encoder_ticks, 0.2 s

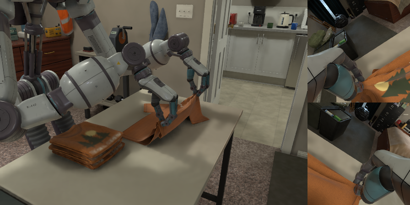R joints 34 28 -38 120 6 -93 52, 604 -110 111, 0 0 -100, 99 -17 0, 0, tips 24 54 150, 32 71 154, 6 67 153. L joints 26 19 -7 111 20 -83 5, 664 237 110, 0 0 -100, -99 16 0, 0, tips 24 -55 150, 32 -73 155, 6 -63 151. Torso joints 540. Base. Camera 829 -878 515, -30 87 -39, 94 33 1
2430,2365,1621,3409,2122,988,2640,0,24,54,150,32,71,154,6,67,153,2348,2268,1970,3310,2280,1100,2103,0,24,-55,150,32,-73,155,6,-63,151,540,0,0,2048

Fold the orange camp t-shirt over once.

2433,2364,1622,3410,2123,982,2639,0,26,78,139,29,50,145,6,61,150,2351,2269,1970,3312,2281,1095,2105,0,25,-79,139,29,-49,145,7,-60,150,540,0,0,2048
